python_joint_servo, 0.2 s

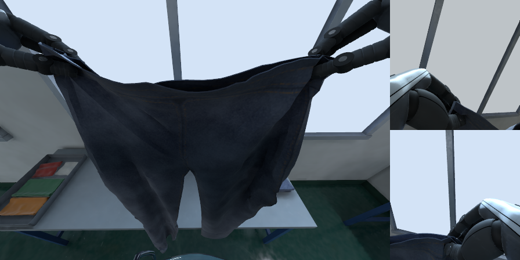R joints 126 77 -65 134 111 -69 85, 281 -166 966, 10 70 -70, 99 0 14, 0, tips 15 43 122, 20 57 125, 4 55 124. L joints 142 88 -91 138 116 -51 83, 284 169 967, 4 -88 -47, -100 0 -9, 0, tips 15 -42 122, 20 -55 125, 4 -55 125. Torso joints 747. Base. Head 0 40. Camera 95 0 1015, 77 0 -64, 0 -100 0
right.servo_j([2.193, 1.341, -1.132, 2.344, 1.935, -1.209, 1.490])
right.gripper.move(0.000)
right.move_thumb(0.015, 0.043, 0.122)
right.move_index(0.020, 0.057, 0.125)
right.move_middle(0.004, 0.055, 0.124)
left.servo_j([2.470, 1.537, -1.583, 2.400, 2.029, -0.885, 1.455])
left.gripper.move(0.000)
left.move_thumb(0.015, -0.042, 0.122)
left.move_index(0.020, -0.055, 0.125)
left.move_middle(0.004, -0.055, 0.125)
torso.move(0.747)
base.move(0.000, 0.000, 0.000)
head.move(0.000, 0.699)

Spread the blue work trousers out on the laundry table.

right.servo_j([2.194, 1.342, -1.131, 2.343, 1.938, -1.209, 1.489])
right.move_thumb(0.018, 0.064, 0.112)
right.move_index(0.020, 0.040, 0.118)
right.move_middle(0.005, 0.049, 0.121)
left.servo_j([2.471, 1.537, -1.582, 2.399, 2.032, -0.888, 1.453])
left.move_thumb(0.018, -0.065, 0.111)
left.move_index(0.020, -0.038, 0.117)
left.move_middle(0.005, -0.048, 0.121)
